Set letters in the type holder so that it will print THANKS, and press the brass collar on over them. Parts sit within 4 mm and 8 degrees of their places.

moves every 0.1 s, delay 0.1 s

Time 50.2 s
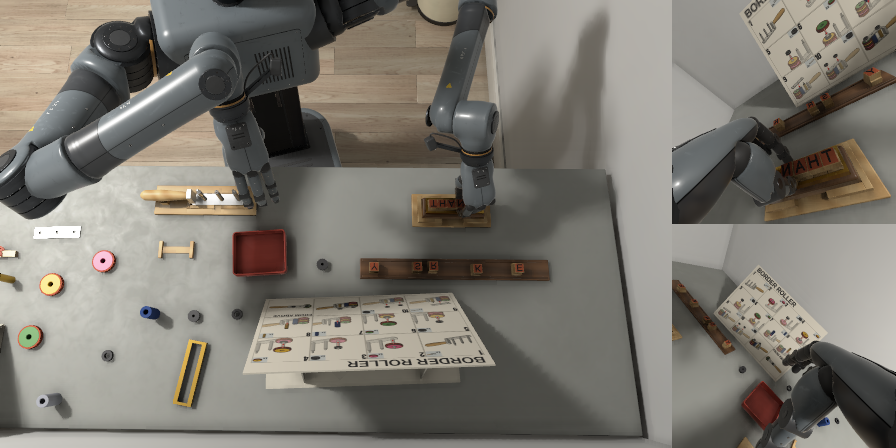C575 R463707331500600500526500403096t517487622i529606623m506607625r482607621e380674313 L568760331499600499473501596006t516471623i525441625m506455564r486458556e570705446

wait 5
Lt502493498i499506498
Lt500499500i500500501
Lt500501500i500499500
Lt500502500i500498500
Lt500502500i500498499
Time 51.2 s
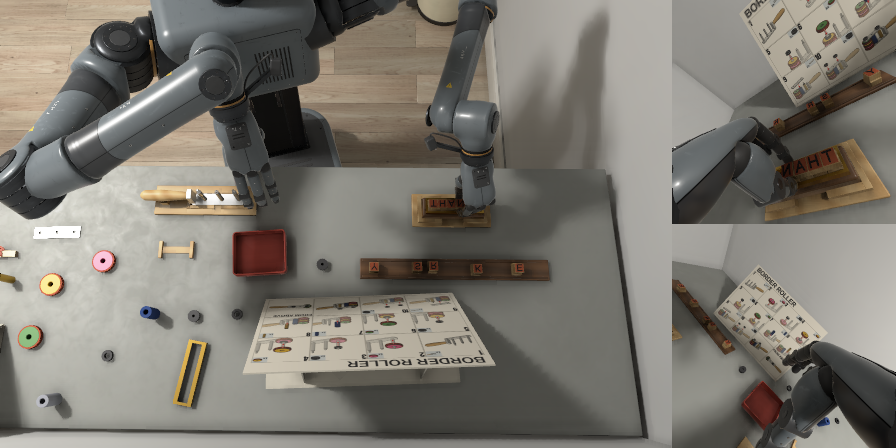C575 R463706331500600500526500403096t517487622i529606623m506607625r482607621e380674313 L568760331499600499473501596009t516473624i525440625m506455564r486458556e570705446

Lt500502500i500497500
Lt501507500i501489500m500501504r500501504
Lt501506500i501488500m500500506r500502506
Lt501503500i501493500m500500506r500502508
Lm500500506
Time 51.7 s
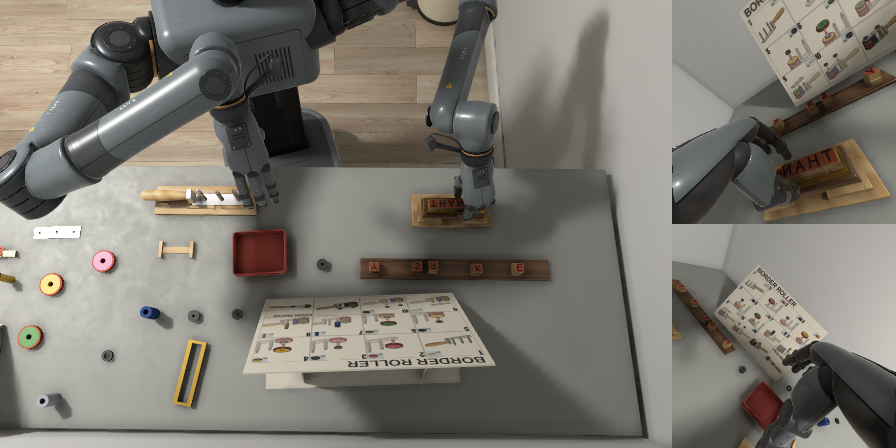C575 R463707331500600500526500403096t517487622i529606623m506607625r482607621e380674313 L568760331499600499473501596020t516479624i526429625m506456569r487459561e570705446

Lm500501505r500500504
hold
hold
L500497500r500500501
L500493499
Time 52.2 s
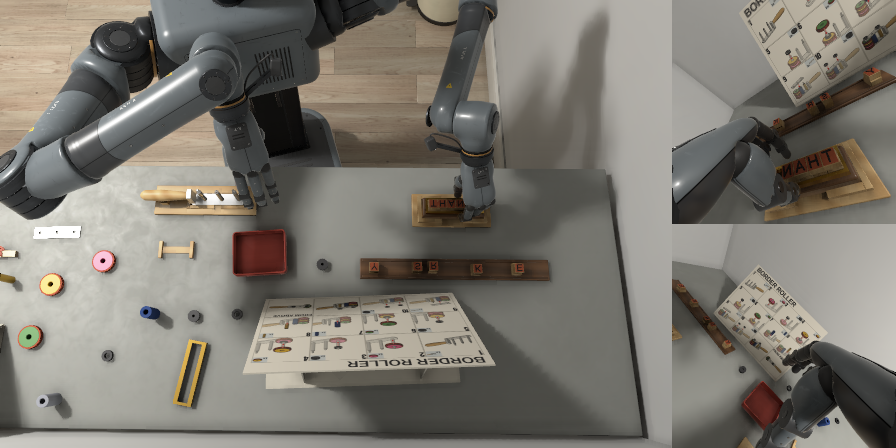C575 R463707331500600500526500403096t517487622i529606623m506607625r482607621e380674313 L568760331499600499473501596020t517479624i526429625m506457574r487460566e570705446

L500489498
L501484495
L503481490
L505481484500501500500
L506484477
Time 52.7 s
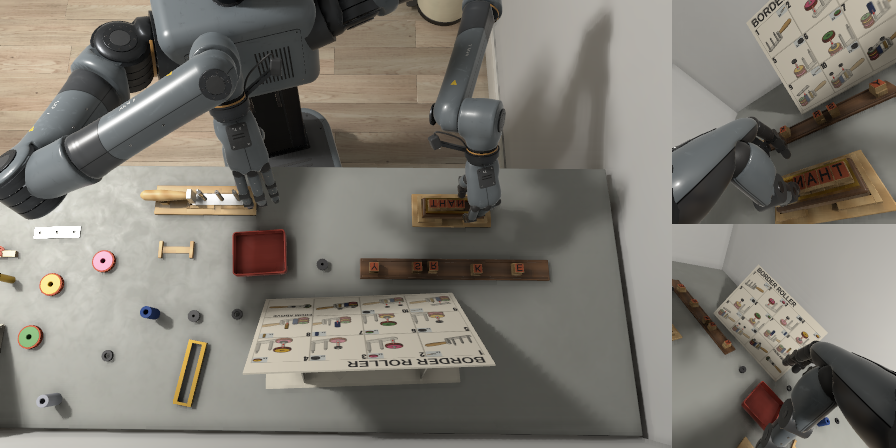C575 R463706331500600500526500403096t517487622i529606623m506607625r482607621e380674313 L569752327499600499473501596020t517479624i526429625m506457575r487460567e572702442

L506488472
L505493473e508467472
L505497477500501500500e504465474
L505499480e502474477
L508501479e504500478
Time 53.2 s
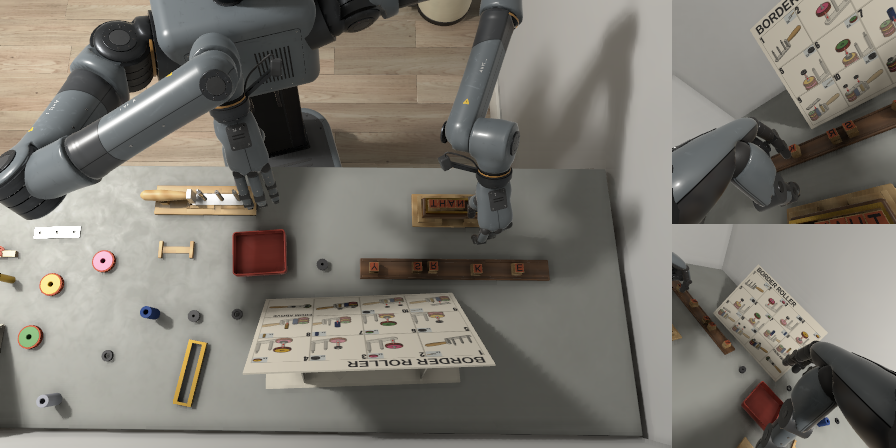C575 R463707331500600500526500403096t517487622i529606623m506607625r482607621e380674313 L572748314499600500475500597020t517479624i526429625m506457575r487460567e576686427

L509505475
L507511472
L506516472
L506520475500501499500
L504522481
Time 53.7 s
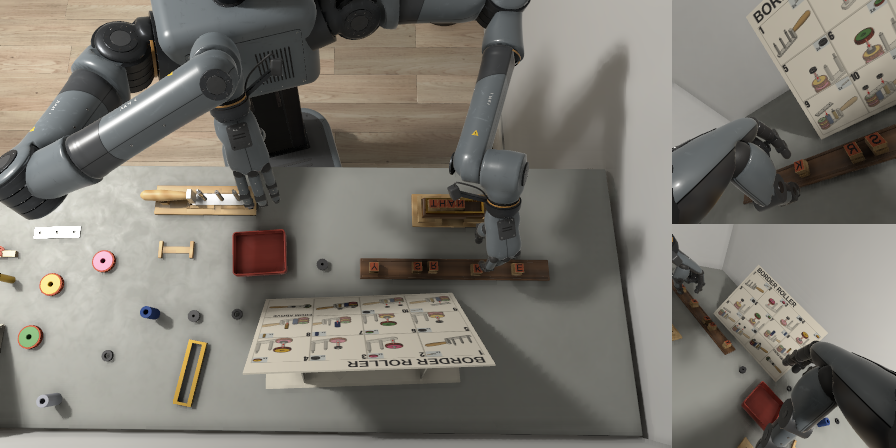C575 R463707331500600500526500403096t517487622i529606623m506607625r482607621e380674313 L576755300499600500475500597020t517479624i526429625m506457575r487460567e578704415

L503522487
L502521492
L501519496
L500513499
L500508501500500500500
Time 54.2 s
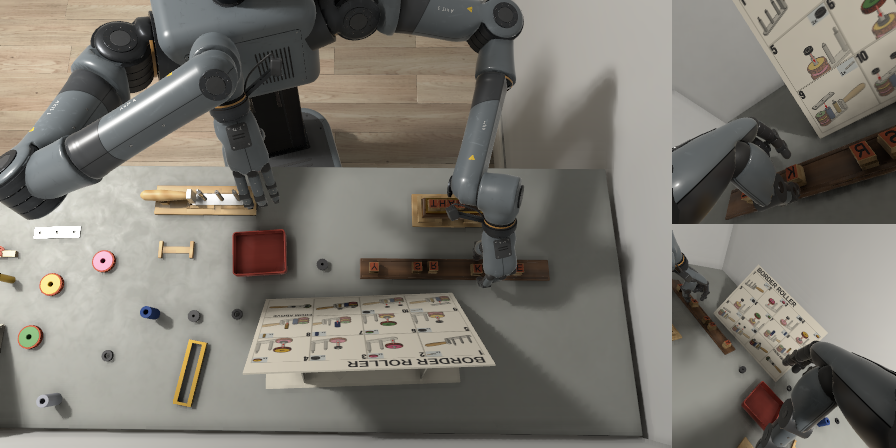C575 R463707331500600500526500403096t517487622i529606623m506607625r482607621e380674313 L577765296499600500476500597020t517479624i526429625m506457575r487460567e577712410

hold
L500501500
hold
hold
L499501500
L499502501
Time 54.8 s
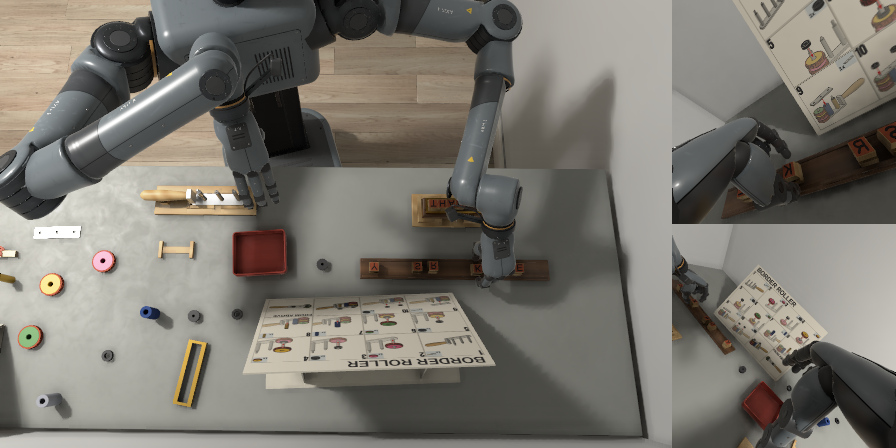C575 R463707331500600500526500403096t517487622i529606623m506607625r482607621e380674313 L577766296499600500476500597020t517479624i526429625m506457575r487460567e577713410

hold
hold
Lt500497500i500502500
Lt500495500i500505500
Lt500495500
Lt500495500i500505500
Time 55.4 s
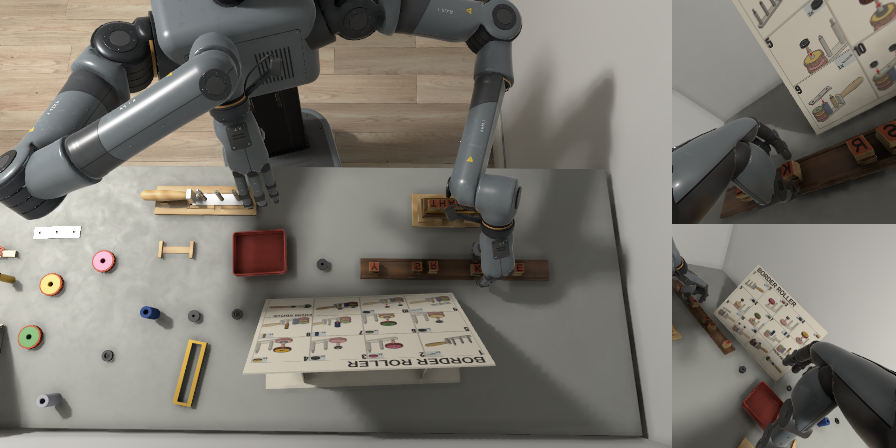C575 R463707331500600500526500403096t517487622i529606623m506607625r482607621e380674313 L577767296499600500476500597015t517476624i525432625m506457575r487460567e577713411

Lt500496500i500505500
Lt500496500i500505500
Lt500496500i500505500
Lt500496500i500505500
Lt500497499i500503499
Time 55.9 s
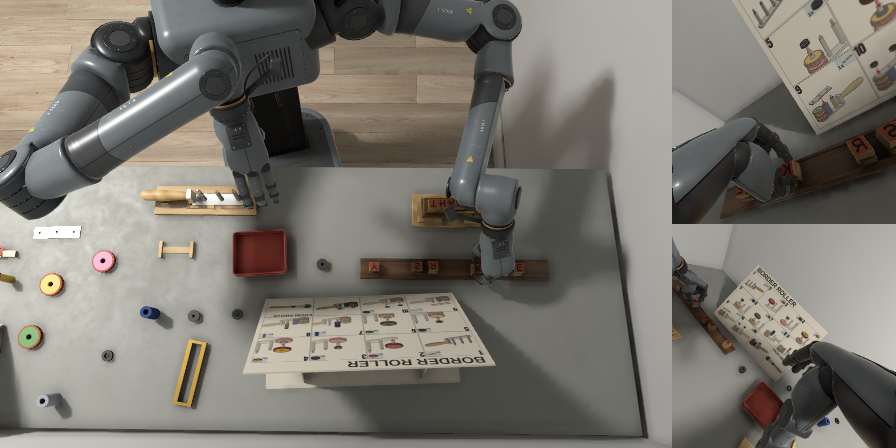C575 R463707331500600500526500403096t517487622i529606623m506607625r482607621e380674313 L577767296499600500476500597007t517470624i525438625m506457575r487460567e577713411

Lt501492498i499508497m500500498r500500498
Lt502487496i499512495m500500497r500500497
Lm500500497
Lt502486496i499513496m500500497r500500497
Lm500500497r500500497
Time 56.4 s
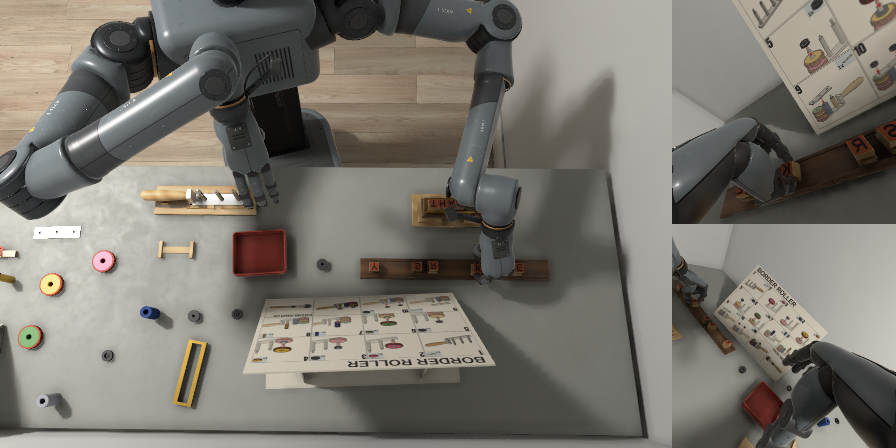C575 R463707331500600500526500403096t517487622i529606623m506607625r482607621e380674313 L577767296499600500476500597004t516469623i525439625m506457571r487460563e577713411

Lt503487497m500500497
Lm500500497r500500497
hold
L500499500m500500497r500499497
L500497500
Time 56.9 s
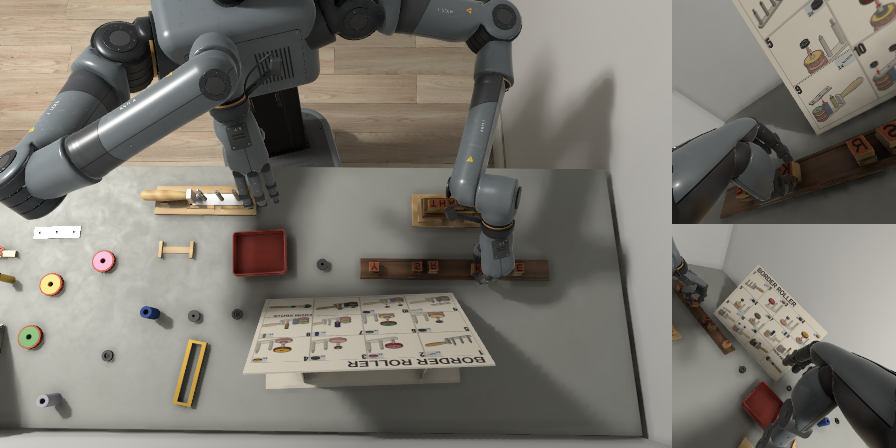C575 R463707331500600500526500403096t517487622i529606623m506607625r482607621e380674313 L577767296499600500476500597004t515469624i525439625m506456567r487459559e577713411

L500493501
L499487503i499513495m500499498r500499499
L499483505
L499478509
L498476514
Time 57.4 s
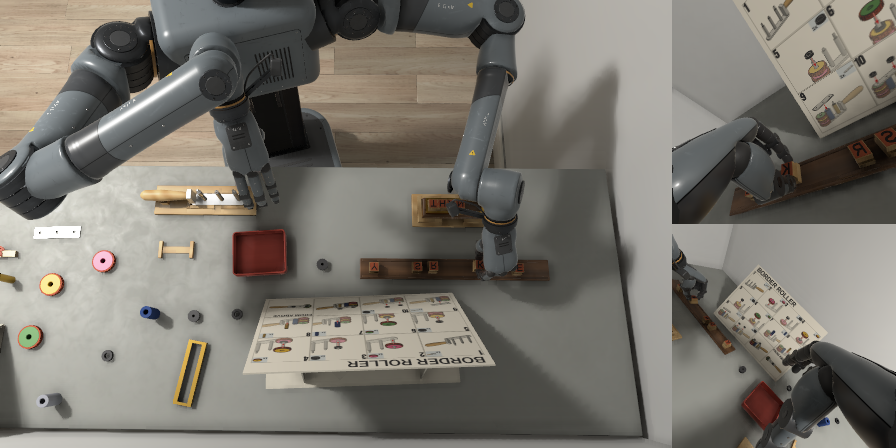C575 R463707331500600500526500403096t517487622i529606623m506607625r482607621e380674313 L577759298499600500476500597005t515469624i525439625m506456564r487458557e578708413

L498477521
L499480525
L499486523e497462519
L498492519500500500500e496465516
L498495516t505487496r500499499e494466511
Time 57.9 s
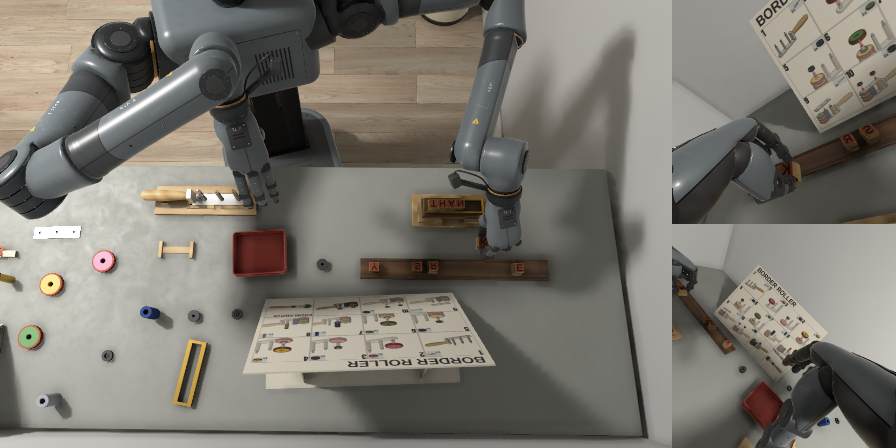C575 R463707331500600500526500403096t517487622i529606623m506607625r482607621e380674313 L576751309499600499476501597005t515469624i525439625m506455564r487458557e578694422

L499496515500499500500e493468511
L496499517501500500500e495492515
L495498523e498526527
L498499529e497541535
L500501530500499500500e492536533
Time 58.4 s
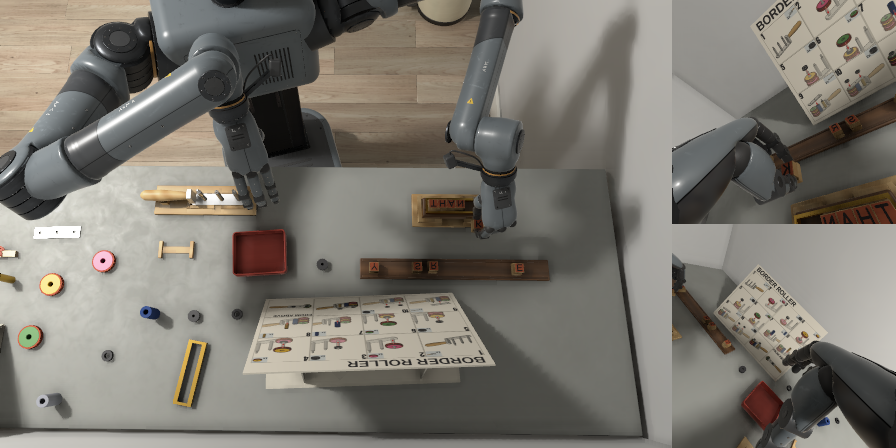C575 R463707331500600500526500403096t517487622i529606623m506607625r482607621e380674313 L574749319500600499476500597005t517469624i525439625m506455564r486457556e575688431

L499504527e491528527
L498507522e491520523
L498508516500500500500e492513517
L499509509e496506508
L500507504
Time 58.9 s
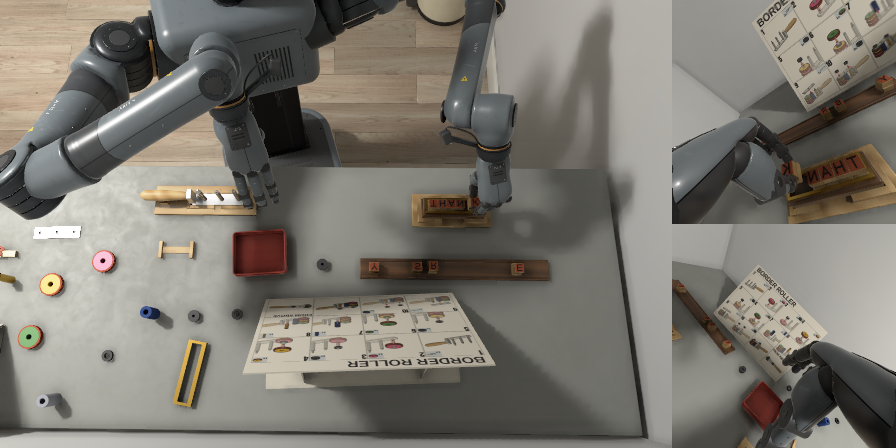C575 R463707331500600500526500403096t517487622i529606623m506607625r482607621e380674313 L574752331500600499475501597005t517469624i525439625m506455564r486457556e570703446

hold
L500500500
hold
hold
L500501501
L500502502500499500500
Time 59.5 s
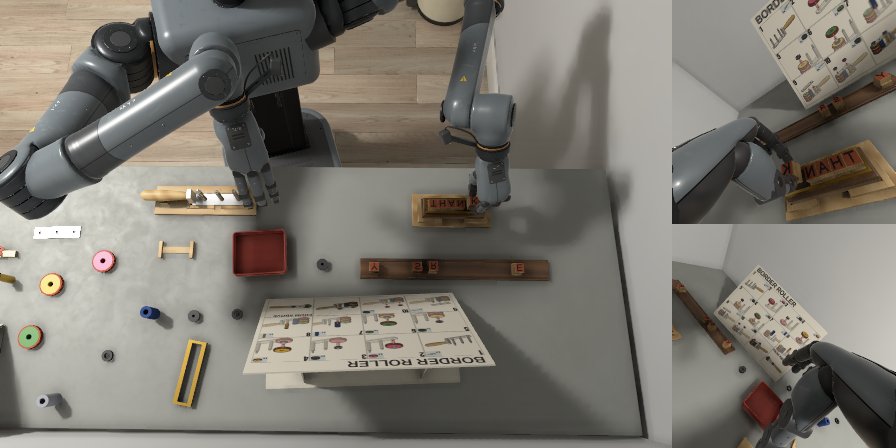C575 R463706331500600500526500403096t517487622i529606623m506607625r482607621e380674313 L574753331499600499475501597005t517469624i525439625m506455564r486457556e570703446

L499502502
L499503501500499500500
L499505500
L500506500
L501506500
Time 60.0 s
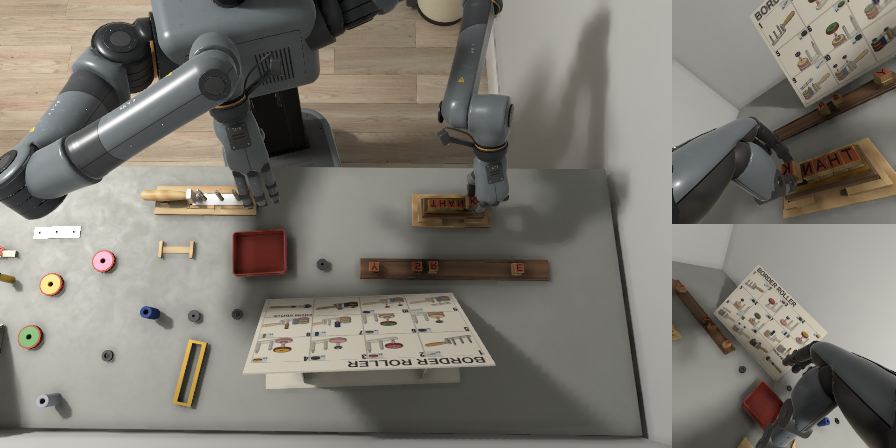C575 R463707331500600500526500403096t517487622i529606623m506607625r482607621e380674313 L573755332500600499474501596005t517469624i525439625m506455564r486457556e570704447

L501504500
L500503500
L500503501t502487496
L500504501
L500504500
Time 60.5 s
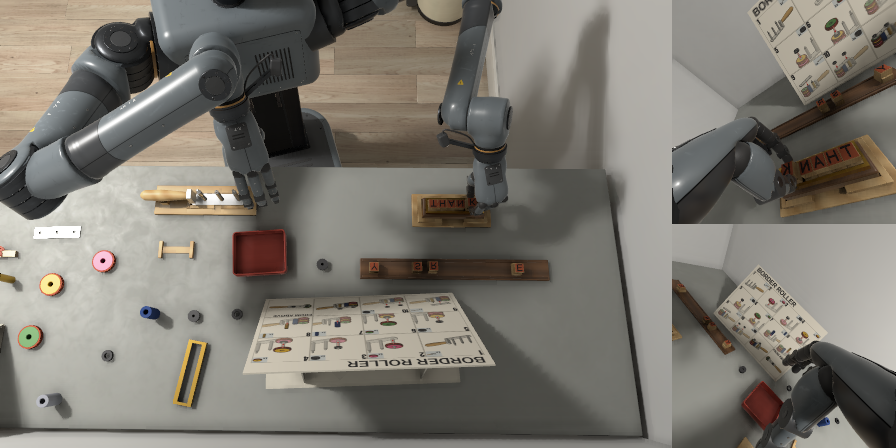C575 R463707331500600500526500403096t517487622i529606623m506607625r482607621e380674313 L574758332500600499474501596005t516469623i525439625m506455564r486457556e570704447

L500505500
L500506500
L499504500
L498503501
L498502501
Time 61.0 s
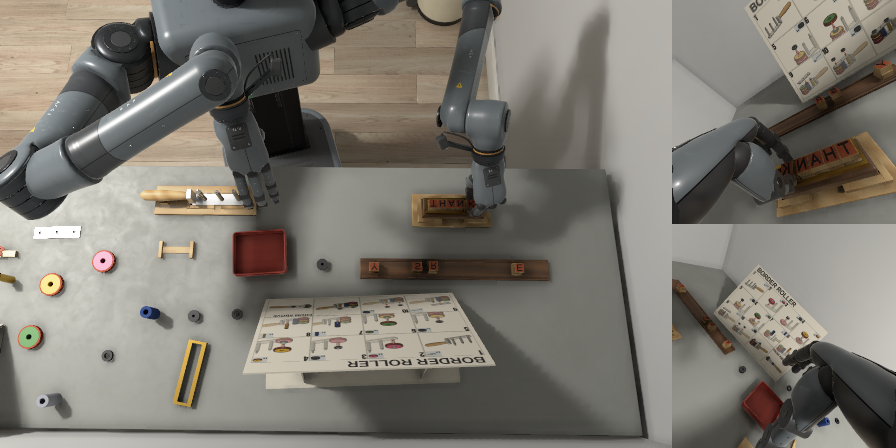C575 R463707331500600500526500403096t517487622i529606623m506607625r482607621e380674313 L574760332500600499473501596005t516469623i525439625m506455564r486457556e570704446

L499502500
hold
L499501500
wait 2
L499501500
L499500500
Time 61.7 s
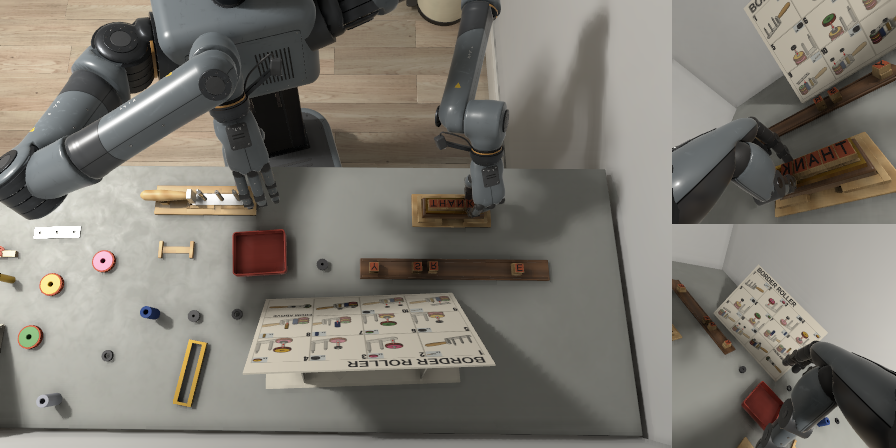C575 R463707331500600500526500403096t517487622i529606623m506607625r482607621e380674313 L573760332500600499473501596005t516469623i525439625m506455564r486457556e570704446

L498500500
L498500500
hold
hold
Lt502493499i499507498
Lt500501500i500501500
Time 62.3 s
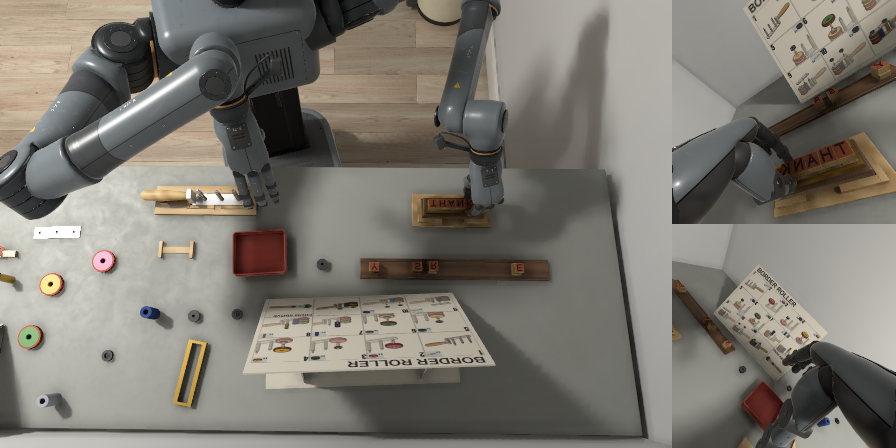C575 R463707331500600500526500403096t517487622i529606623m506607625r482607621e380674313 L573760332500600499473501596005t516469623i525439625m506455564r486457556e570704446

Li500499500
Lt500501500i500498500
Lt500501500i500498500
Lt500502500i500497500
Lt501508500i501491500m500501504r500501504
Lt501507500i501492500m500500506r500502506
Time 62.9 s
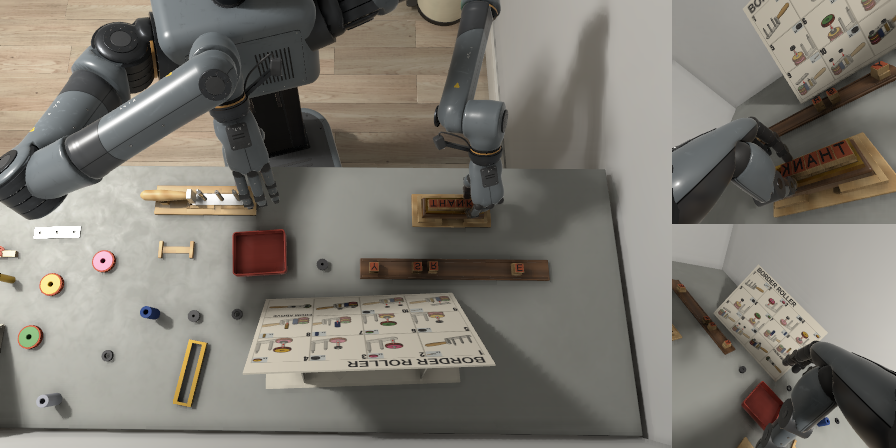C575 R463707331500600500526500403096t517487622i529606623m506607625r482607621e380674313 L572760332499600499474501596010t516472624i525436625m506456564r486457556e570704446

Lm500500506r500503507
Li500499500m500500506r500501506
Lm500500505
Lm500500504r500500503
hold
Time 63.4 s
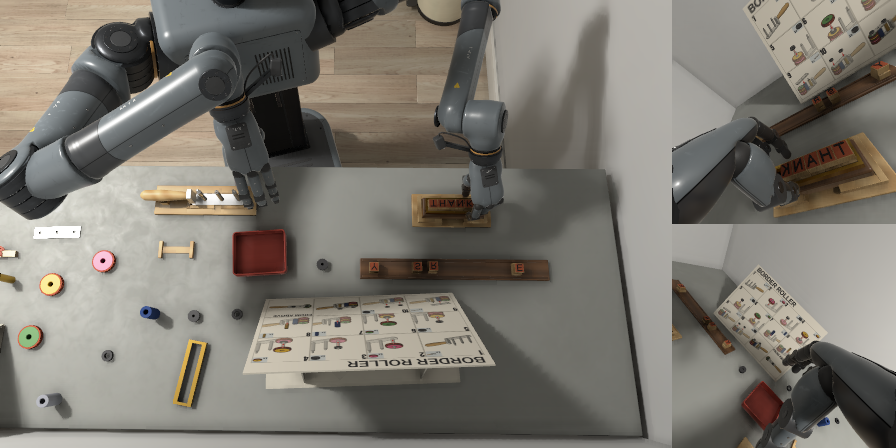C575 R463707331500600500526500403096t517487622i529606623m506607625r482607621e380674313 L572760332500600499474501596019t517479624i526429625m506456573r487460565e570704446

hold
L500497500
L499494499
L498489498
L496485496
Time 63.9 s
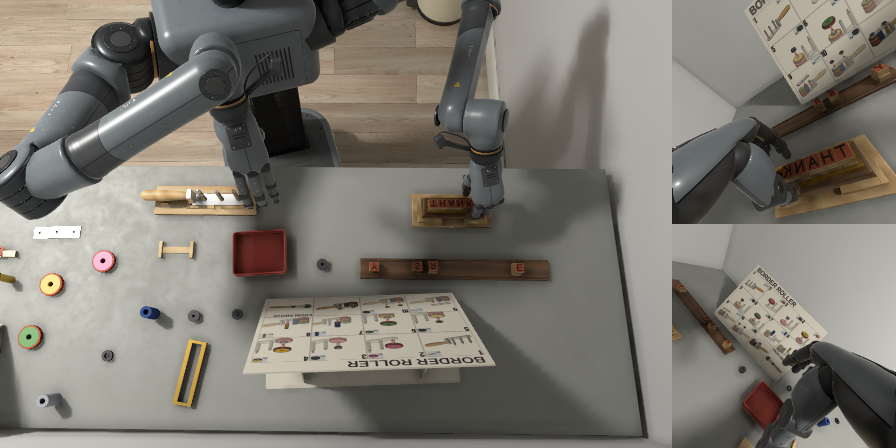C575 R463707331500600500526500403096t517487622i529606623m506607625r482607621e380674313 L572759331499600499473501596020t516479624i526429625m506456575r487460567e570704446

L492483492
L489483487
L484485482
L480487477501501500500e510470472
L478491474
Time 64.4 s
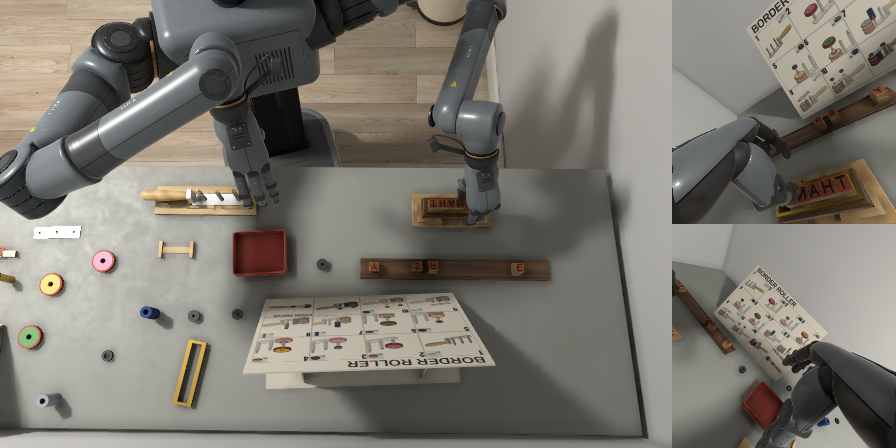C575 R463706331500600500526500403096t517487622i529606623m506607625r482607621e380674313 L566750325500600499474501596020t516479624i526429625m506456575r487460567e573700441

L478495472
L481498477
L487499483499500500500e479423463
L488501486e478446467
L486504485
